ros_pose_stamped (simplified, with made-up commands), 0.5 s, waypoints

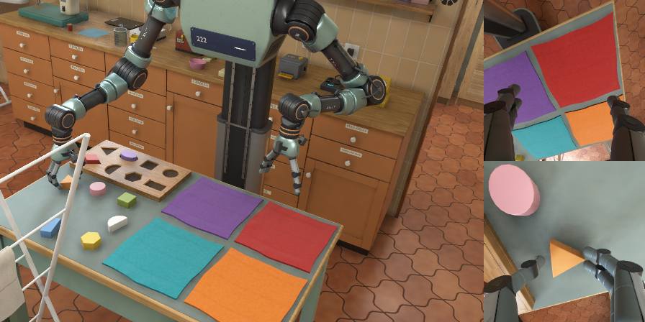R 444 -389 849, 0 0 -100, 96 -29 0, 57, tips 0 -38 145, 12 36 146, -12 36 146. L 250 295 999, 11 0 -99, 42 91 5, 126, tips 0 75 145, 12 -74 147, -12 -74 147. Base. Camera 1459 678 1811, -79 -34 -52, -44 89 9
right_pose: {position: {x: 0.4436, y: -0.3892, z: 0.8494}, orientation: {x: -0.802, y: -0.597, z: -0.001, w: 0.001}}
right_gripper: {position: 0.0574}
right_thumb: {thumb_x: 0.0000, thumb_y: -0.0381, thumb_z: 0.1451}
right_index: {index_x: 0.0115, index_y: 0.0365, index_z: 0.1464}
right_middle: {middle_x: -0.0115, middle_y: 0.0364, middle_z: 0.1464}
left_pose: {position: {x: 0.2500, y: 0.2949, z: 0.9988}, orientation: {x: 0.217, y: 0.975, z: 0.012, w: 0.052}}
left_gripper: {position: 0.1261}
left_thumb: {thumb_x: 0.0000, thumb_y: 0.0751, thumb_z: 0.1454}
left_index: {index_x: 0.0115, index_y: -0.0741, index_z: 0.1465}
left_middle: {middle_x: -0.0115, middle_y: -0.0741, middle_z: 0.1465}
base: {forward: 0.0000, left: 0.0000, turn_left: 0.000}

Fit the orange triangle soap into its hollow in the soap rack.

right_pose: {position: {x: 0.4437, y: -0.3893, z: 0.8479}, orientation: {x: -0.802, y: -0.597, z: -0.001, w: 0.001}}
right_gripper: {position: 0.0530}
right_thumb: {thumb_x: 0.0000, thumb_y: -0.0341, thumb_z: 0.1451}
right_index: {index_x: 0.0115, index_y: 0.0325, index_z: 0.1464}
right_middle: {middle_x: -0.0115, middle_y: 0.0324, middle_z: 0.1464}
left_pose: {position: {x: 0.2498, y: 0.2949, z: 0.9988}, orientation: {x: 0.217, y: 0.975, z: 0.012, w: 0.052}}
